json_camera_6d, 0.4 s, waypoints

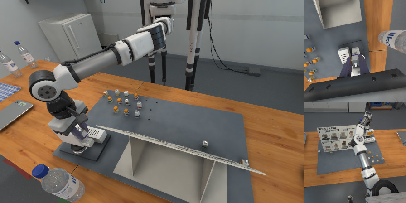R -259 117 517, 8 71 70, -29 69 -66, 21. Base. Camera 591, -8 -71 -70
{"arm": {"position": [-0.259, 0.117, 0.517], "rotation": [0.953, 0.152, -0.262, -0.292, 0.688, -0.664], "gripper": 0.021}, "base": [0.000, 0.000, 0.000]}

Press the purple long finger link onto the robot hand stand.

{"arm": {"position": [-0.258, 0.121, 0.520], "rotation": [0.956, 0.146, -0.256, -0.284, 0.688, -0.667], "gripper": 0.000}, "base": [0.000, 0.000, 0.000]}
